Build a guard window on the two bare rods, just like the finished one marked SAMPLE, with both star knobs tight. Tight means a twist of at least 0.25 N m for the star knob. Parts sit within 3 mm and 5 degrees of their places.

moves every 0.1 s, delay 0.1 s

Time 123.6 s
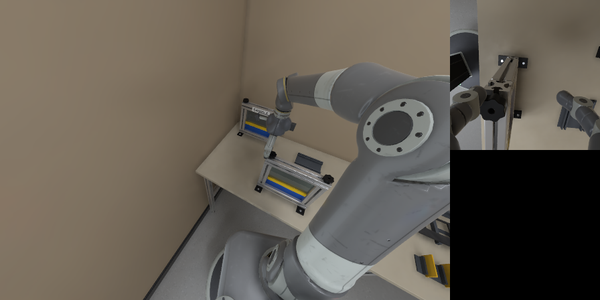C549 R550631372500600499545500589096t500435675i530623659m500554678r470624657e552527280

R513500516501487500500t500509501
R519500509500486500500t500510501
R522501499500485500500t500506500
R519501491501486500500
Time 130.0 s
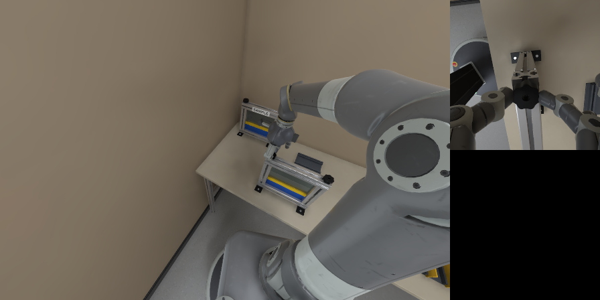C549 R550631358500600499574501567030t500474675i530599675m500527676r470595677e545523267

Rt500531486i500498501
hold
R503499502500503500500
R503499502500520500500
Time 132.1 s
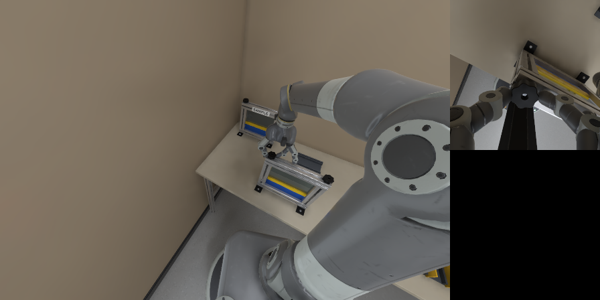C549 R550631358500600500600500491035t500470676i530597676m500528677r470595677e545523267

Rt500488499i500516491m500510501r500517491
Rt500487500i500517490r500520488
Rt500493500i500516489r500519487
R500499500i500511491r500513491
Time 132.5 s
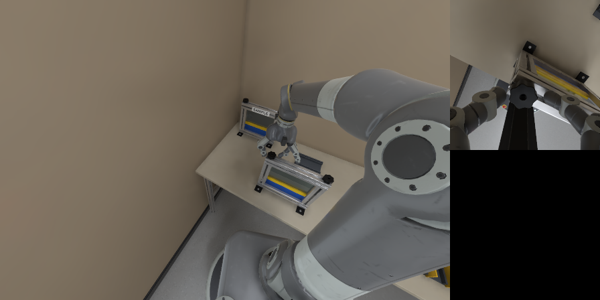C549 R551631358500600500599500490056t500459675i530612668m500538678r470611668e545523267

R500495500t500501500i500510491r500510492
R500489501t500500501i500508494m500502500r500507495
R500481504503500499500i500505496
R500476508507500499500t500496500m500505500r500502498
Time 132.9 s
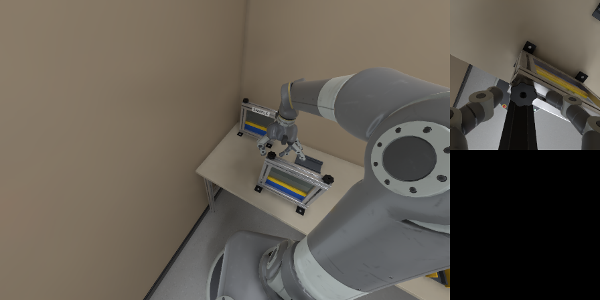C549 R551627358500600501599500490058t500458676i530624658m500539678r470623658e543523265

R501476513512500499500t500494500m500506501
R502479519515500499500t500496500m500504501
R502482523516500498500t500492500m500508500
R502484524516500498500e484500486
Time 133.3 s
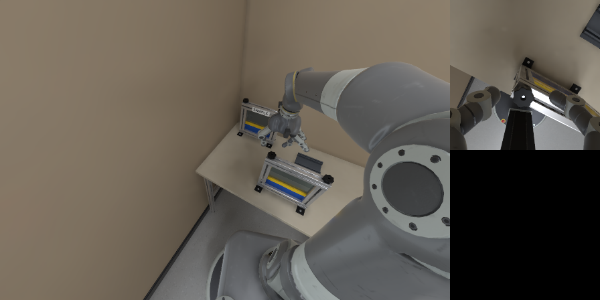C549 R551617366502598519600500490068t500454676i530624657m500545678r470624657e537522257

R502485523516500499500e485500489
R503486522515500499500
R502489515510500499500
R502494509505500500500
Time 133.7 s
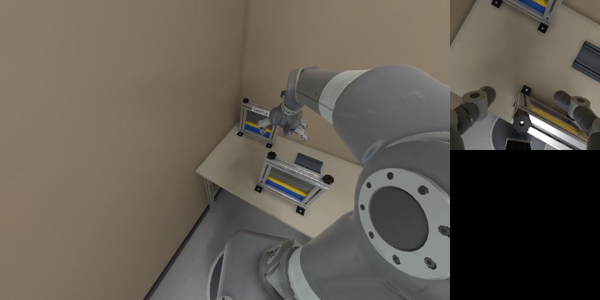C549 R552611375504592538600500490079t500448676i530624657m500550678r470624657e534522254

R501497504502500500500
hold
hold
R500500500
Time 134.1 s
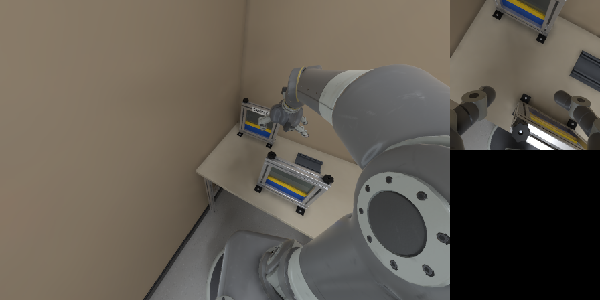C549 R553610377504591542600500490079t500448676i530624657m500551678r470624657e533522254

hold
hold
hold
hold
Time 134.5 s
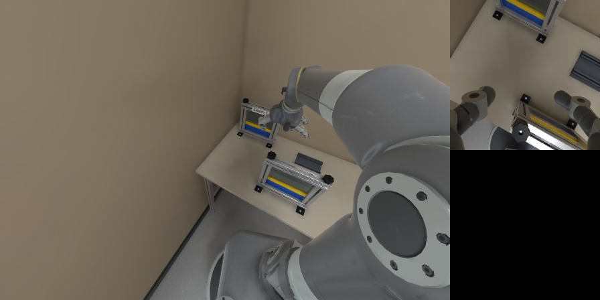C549 R553610377504591542600500490079t500448676i530624657m500551678r470624657e533522254

hold
hold
hold
hold
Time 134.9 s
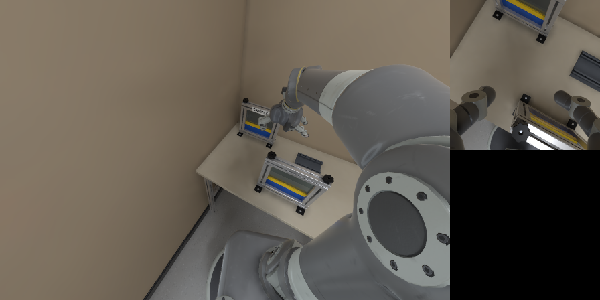C549 R553610377504591542600500490079t500448676i530624657m500551678r470624657e533522254

done
